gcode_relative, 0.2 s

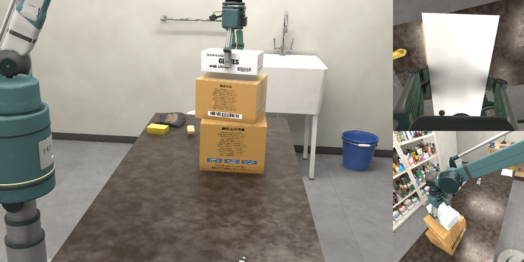R 848 237 423, 1 0 -100, -21 -98 0, 117. Camera 902 -1610 740, -10 94 -32, 99 11 2

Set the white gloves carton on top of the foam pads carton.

G91 G1 X-0.7 Y-0.1 Z-0.8 A0.0 B0.0 C0.0 S108.0
